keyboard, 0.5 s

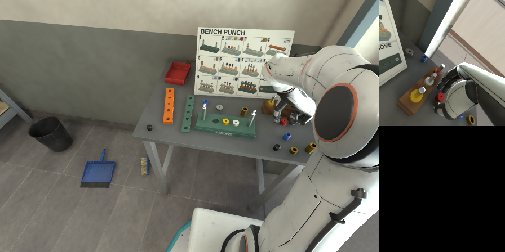R 412 573 499, 0 100 0, 100 0 -1, 38, tips 21 36 177, 34 96 178, 9 96 178, -14 57 94, -30 55 85. Base. Camera 597, 0 78 63, 100 0 0

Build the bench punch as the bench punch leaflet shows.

> r2 s3 x18 thumb 0 6 0 index 0 -8 0 middle 0 -8 0
